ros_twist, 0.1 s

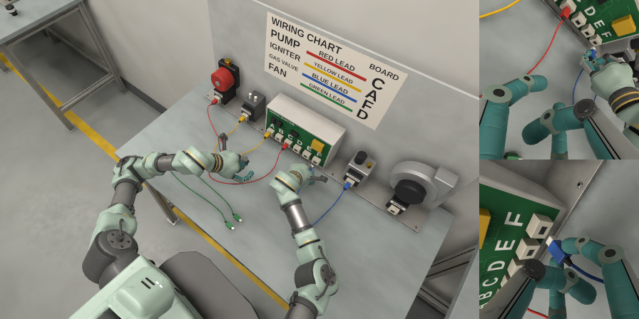R 705 96 921, 76 6 -64, -64 -5 -77, 22, tips 0 29 102, 14 4 145, -13 4 145. L 526 232 1010, 70 -25 -67, 63 -23 74, 35, tips 0 -29 102, 21 -12 147, -21 -12 147. Base. Camera 155 -128 1896, 35 39 -85, 71 -71 -3

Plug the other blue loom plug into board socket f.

right_twist: {linear: {x: 0.026, y: 0.005, z: -0.001}, angular: {x: 0.02, y: 0.06, z: -0.04}}
right_gripper: {position: 0.007}
right_thumb: {thumb_x: 0.000, thumb_y: 0.000, thumb_z: 0.000}
right_index: {index_x: 0.000, index_y: 0.000, index_z: 0.000}
right_middle: {middle_x: 0.000, middle_y: 0.000, middle_z: 0.000}
left_twist: {linear: {x: 0.000, y: 0.000, z: 0.000}, angular: {x: 0.00, y: 0.00, z: 0.00}}
left_gripper: {position: 0.036}
left_thumb: {thumb_x: 0.000, thumb_y: 0.000, thumb_z: 0.000}
left_index: {index_x: 0.000, index_y: 0.000, index_z: 0.000}
left_middle: {middle_x: 0.000, middle_y: 0.000, middle_z: 0.000}
cmd_vel: {linear: {x: 0.000, y: 0.000}, angular: {z: 0.00}}
